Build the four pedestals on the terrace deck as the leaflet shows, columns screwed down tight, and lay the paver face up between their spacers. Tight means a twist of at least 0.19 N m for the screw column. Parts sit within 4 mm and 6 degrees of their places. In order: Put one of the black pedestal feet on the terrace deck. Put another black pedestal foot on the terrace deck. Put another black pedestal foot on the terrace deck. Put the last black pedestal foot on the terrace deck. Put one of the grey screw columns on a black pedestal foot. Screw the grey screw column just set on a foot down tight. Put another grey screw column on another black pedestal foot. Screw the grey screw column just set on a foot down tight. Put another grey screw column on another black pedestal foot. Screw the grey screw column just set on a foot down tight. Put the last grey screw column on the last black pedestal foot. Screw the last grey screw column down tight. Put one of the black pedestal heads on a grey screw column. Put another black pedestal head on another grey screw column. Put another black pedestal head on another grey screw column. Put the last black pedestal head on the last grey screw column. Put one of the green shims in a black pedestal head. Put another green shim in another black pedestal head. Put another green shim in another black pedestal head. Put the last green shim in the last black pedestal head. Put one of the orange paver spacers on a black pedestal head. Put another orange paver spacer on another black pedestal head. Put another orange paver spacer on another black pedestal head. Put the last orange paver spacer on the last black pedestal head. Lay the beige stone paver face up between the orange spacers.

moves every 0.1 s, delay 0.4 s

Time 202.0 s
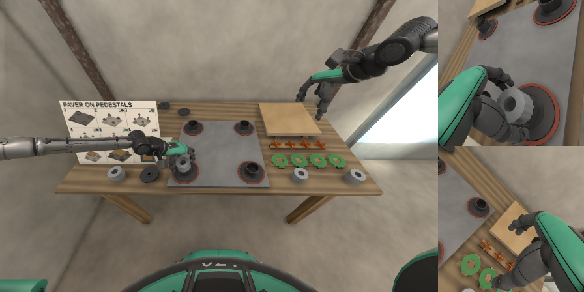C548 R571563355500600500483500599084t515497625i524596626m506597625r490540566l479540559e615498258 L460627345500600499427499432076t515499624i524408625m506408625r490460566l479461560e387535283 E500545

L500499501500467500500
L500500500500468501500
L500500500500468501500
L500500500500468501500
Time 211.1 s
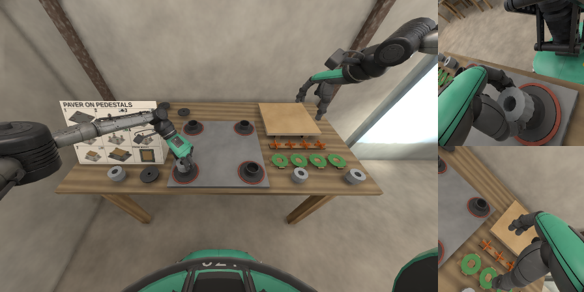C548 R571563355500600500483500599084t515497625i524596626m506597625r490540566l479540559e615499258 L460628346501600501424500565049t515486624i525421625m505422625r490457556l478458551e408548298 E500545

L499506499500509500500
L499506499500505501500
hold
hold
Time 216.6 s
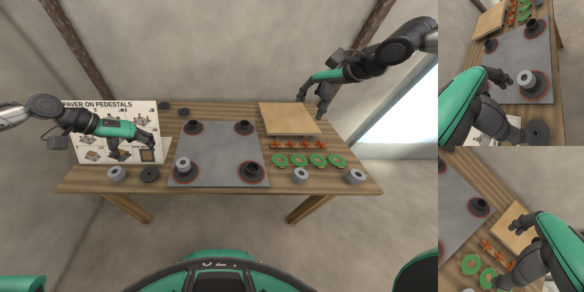C548 R571563355500600500483500599084t515497625i524596626m506597625r490540566l479540559e615499258 L430590331500600500413500451083t515502624i523404626m506404625r490460566l479461559e370531249 E500545

L495497498500492500500
L497498499500495500500
L498498499500497500500
hold
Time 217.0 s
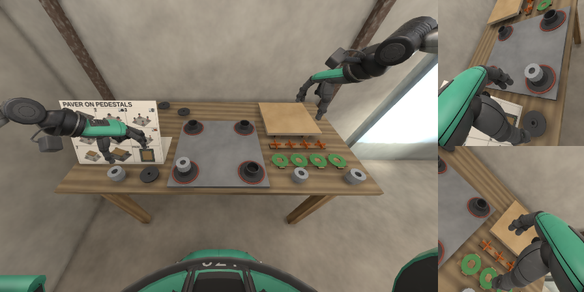C548 R571563355500600500483500599084t515497625i524596626m506597625r490540566l479540559e615499258 L425587329500600500425500434083t515502624i523404626m506404625r490460566l479461559e369531241 E500545

hold
L500500500
hold
hold
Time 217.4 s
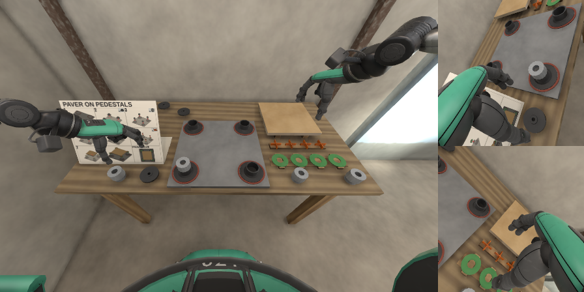C548 R571563355500600500483500599084t515497625i524596626m506597625r490540566l479540559e615499258 L424586329500600500429501429083t515502624i523404626m506404625r490460566l479461559e369531238 E500545

R502500500
R506500499
R512501498501501499500e502501494
R519502497501503498500
R525503496501503498500e505502489
R530505495501503499500e506502486
R533507493501503498500e506504484
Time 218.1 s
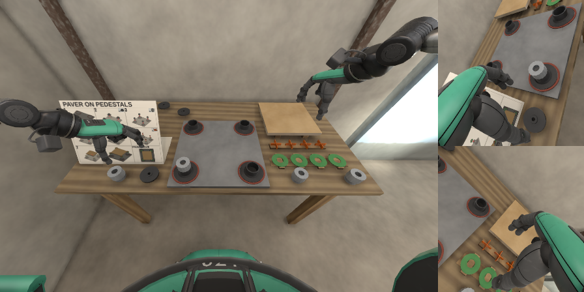C548 R573563355500600500483500599084t515497625i524596626m506597625r490540566l479540559e616499257 L424586329500600500429500429083t515502624i523404626m506404625r490460566l479461559e369531238 E500545

R535510490500504498500e507507483
R536512489500504498500e508509482
R535514488500503499500e508511481
R532519486500502500500
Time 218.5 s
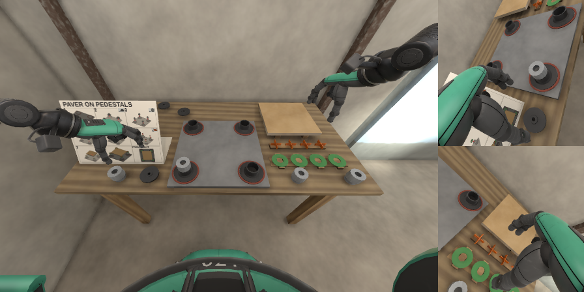C548 R583565354502600502487498599084t515497625i524596626m506597625r490540566l479540559e618500252 L424586329500600500429501429083t515502624i523404626m506404625r490460566l479461559e369531238 E500545

R528523485
R522526485e506516485
R515529486499499501500e506519488
R508531487498498502500e506523490
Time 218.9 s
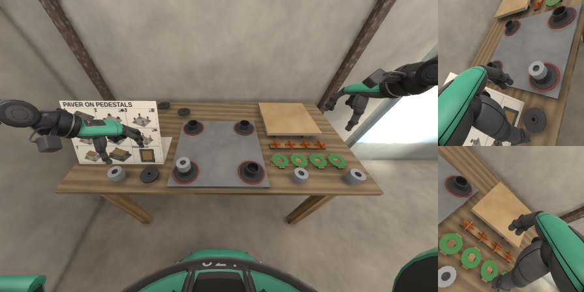C548 R598570349504600502492498600084t515497625i524596626m506597625r490540566l479540559e621504244 L424586329500600500429501429083t515502624i523404626m506404625r490460566l479461559e369531238 E500545

R502532489499496502500e505524493
R496533491499495502500e504524496
R490531493499494501500e504523499
R485530494499492501500 Le500499500
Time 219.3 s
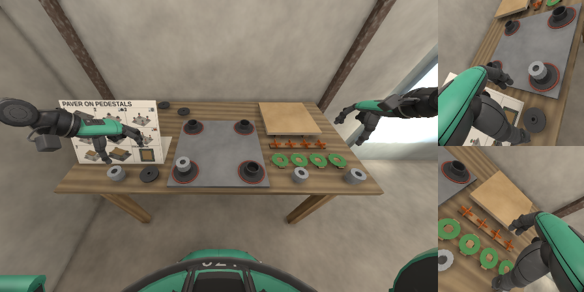C548 R607581343503600502492498600084t515497625i524596626m506597625r490540566l479540559e624512237 L424586329500600500429500429083t515502624i523404626m506404625r490460566l479461559e369531238 E500545

R481527496500491501500
R480529495499492501500e501520506
R480520499500492500500 Le500500500
R480519499499491500500
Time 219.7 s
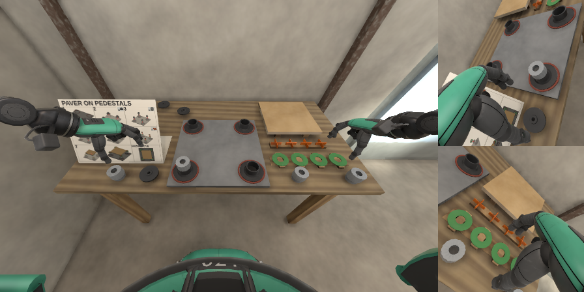C548 R606594338500600501485499599084t515497625i524596626m506597625r490540566l479540559e626522235 L424586329500600500429500429083t515502624i523404626m506404625r490460566l479461559e369531238 E500545

R482515499500492500500
R483515499500493500500
R486510499500494499500
R489507500500495499500
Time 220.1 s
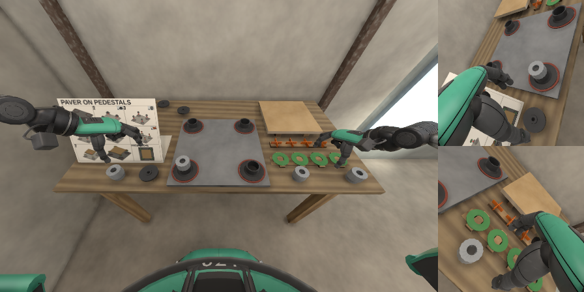C549 R597604337499600500473499596084t515497625i524596626m506597625r490540566l479540559e626528237 L424585328500600500429500429083t515502624i523404626m506404625r490460566l479461559e369531237 E500545

R492505500
R496503500500498500500e500498503
Le500500500
hold
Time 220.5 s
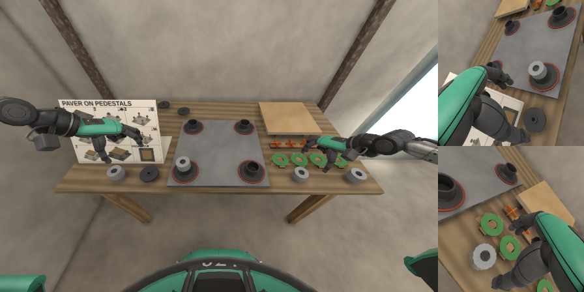C548 R590611337499600500463500593084t515497625i524596626m506597625r490540566l479540559e626533241 L424585329500600500429500429083t515502624i523404626m506404625r490460566l479461559e369531238 E500545

hold
hold
hold
hold
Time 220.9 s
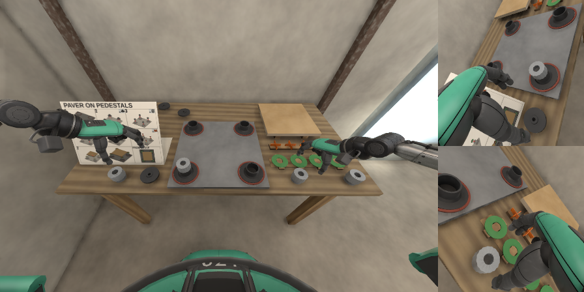C548 R588613338500600500459500591084t515497625i524596626m506597625r490540566l479540559e626535242 L424586329500600501429501429083t515502624i523404626m506404625r490460566l479461559e369531238 E500545

R500502499
R500505500
R500511500
R500517500
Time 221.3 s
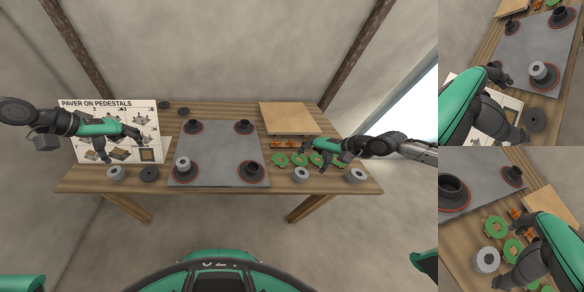C548 R588612337500600500459500591084t515497625i524596626m506597625r490540566l479540559e626534242 L424585329500600500429500429083t515502624i523404626m506404625r490460566l479461559e369531238 E500545

R500523499
R501527500
R501530500
R501530500
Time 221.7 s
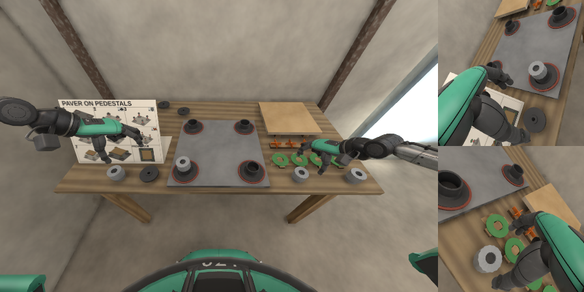C548 R588616337500600500459500591084t515497625i524596626m506597625r490540566l479540559e626535242 L424585329500600500429500429083t515502624i523404626m506404625r490460566l479461559e369531238 E500545

R501526500
R500520500
R500513501
R501508500
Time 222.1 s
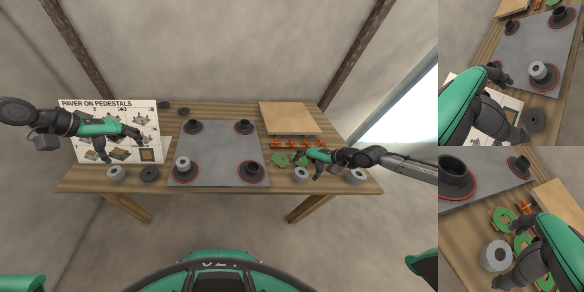C548 R588628337500600499459500591084t515497625i524596626m506597625r490540566l479540559e625540245 L424585329500600500429500429083t515502624i523404626m506404625r490460566l479461559e369531238 E500545

R501504500
R500501500
hold
hold
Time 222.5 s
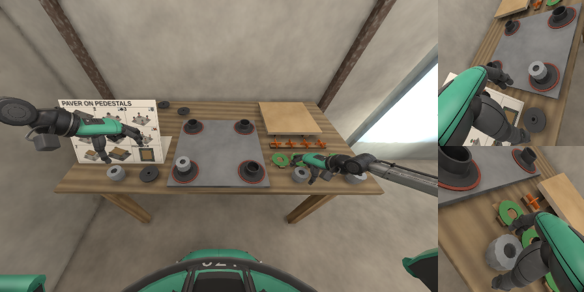C548 R589636337500600500459500591084t515497625i524596626m506597625r490540566l479540559e624545247 L424585329500600500429500429083t515502624i523404626m506404625r490460566l479461559e369531238 E500545

hold
hold
hold
R500499500
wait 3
Rt500504500i500496500m500495500
hold
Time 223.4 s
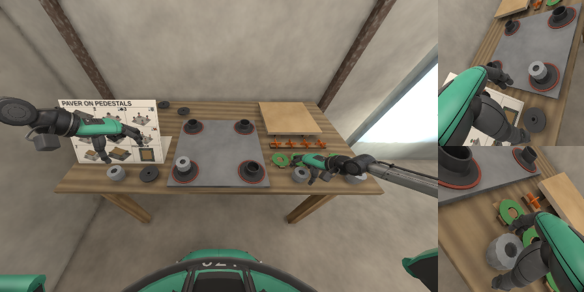C548 R589636337500600500459500591084t515497625i524596626m506597625r490540566l479540559e624545247 L424585329500600500429500429083t515502624i523404626m506404625r490460566l479461559e369531238 E500545

Rt500504500m500495500
Rt500504500i500497500m501495500
Rt500504500i500496500m501495500
Rt500504500m500495500
Rt500504500i500496500m500495500
Rt500504500i500496500m500495500
